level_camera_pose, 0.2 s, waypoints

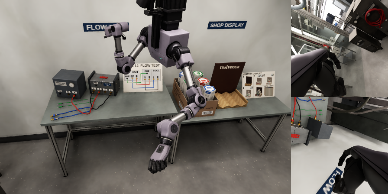R -280 547 1646, -15 35 92, -94 24 -25, 13, tips 16 27 109, 23 66 110, 5 43 74, -11 40 66, -27 38 60. L 96 871 572, 18 86 -47, 73 21 65, 13, tips 15 -27 109, 23 -66 109, 5 -43 75, -11 -40 66, -27 -38 59. Base. Camera 1191, 2 59 81, 100 -3 0
R430637662485535592406524475013t500500500i500500500m500500500r500500500l500500500 L524718393518586453573521565013t500500500i500500500m500500500r500500500l500500500 B500500500

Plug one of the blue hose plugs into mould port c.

R430637662485535592406524476013 L524718393517587454574520565013m500501500l500500501 B508537349
